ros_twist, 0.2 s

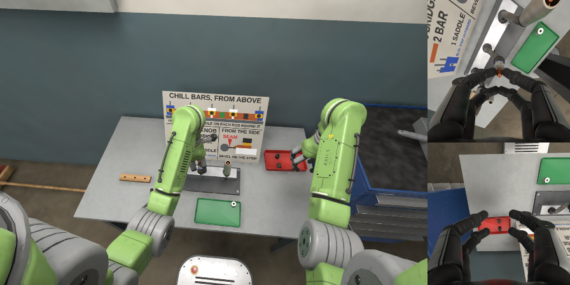R 464 -283 1042, 0 0 -100, -1 100 0, 35, tips 18 -26 146, 18 26 146, -18 26 146, -18 -25 146. L 469 108 983, 0 0 -100, -87 -49 0, 8, tips 18 13 145, 18 -11 145, -18 -5 143, -18 6 143. Base. Head 5 55. Camera 105 5 1655, 57 5 -82, 9 -100 0

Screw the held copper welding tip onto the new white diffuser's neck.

right_twist: {linear: {x: 0.000, y: 0.000, z: 0.000}, angular: {x: 0.00, y: 0.00, z: 0.00}}
right_gripper: {position: 0.036}
right_thumb: {thumb_x: 0.000, thumb_y: 0.000, thumb_z: 0.000}
right_index: {index_x: 0.000, index_y: 0.000, index_z: 0.000}
right_middle: {middle_x: 0.000, middle_y: 0.000, middle_z: 0.000}
right_ring: {ring_x: 0.000, ring_y: 0.000, ring_z: 0.000}
left_twist: {linear: {x: 0.006, y: 0.002, z: 0.001}, angular: {x: 0.00, y: 0.01, z: -0.35}}
left_gripper: {position: 0.000}
left_thumb: {thumb_x: 0.000, thumb_y: 0.000, thumb_z: 0.000}
left_index: {index_x: 0.000, index_y: 0.000, index_z: 0.000}
left_middle: {middle_x: 0.000, middle_y: 0.000, middle_z: 0.000}
left_ring: {ring_x: 0.000, ring_y: 0.000, ring_z: 0.000}
cmd_vel: {linear: {x: 0.000, y: 0.000}, angular: {z: 0.00}}
head: {pan: 0.00, tilt: 0.00}
